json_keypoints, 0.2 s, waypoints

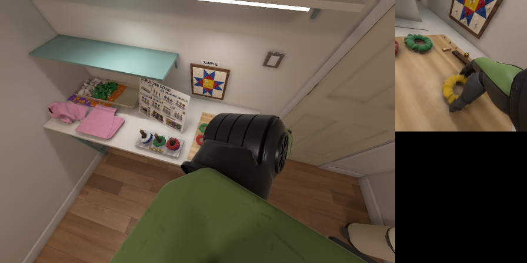R 109 -591 786, 13 12 -98, 67 -74 0, 80, tips 15 -2 126, 24 93 126, 7 93 126, -10 40 60. Base. Head -58 60. Camera 85 -57 1640, 26 -42 -87, -85 -53 0
{"arm": {"points": [93.1, -605.6, 903.6, 75.4, -553.7, 785.6, 142.7, -628.2, 785.5], "thumb": [15.1, -2.2, 125.5], "index": [23.5, 93.0, 125.7], "middle": [6.7, 93.4, 125.7], "ring": [-9.9, 40.5, 59.8]}, "base": [0.0, 0.0, 0.000], "head": [-1.012, 1.049]}

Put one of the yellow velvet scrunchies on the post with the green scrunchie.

{"arm": {"points": [93.4, -606.2, 908.3, 79.4, -560.1, 790.4, 138.6, -622.2, 790.3], "thumb": [15.6, 5.5, 126.7], "index": [23.0, 88.7, 126.6], "middle": [6.1, 88.8, 125.7], "ring": [-9.9, 41.0, 57.5]}}
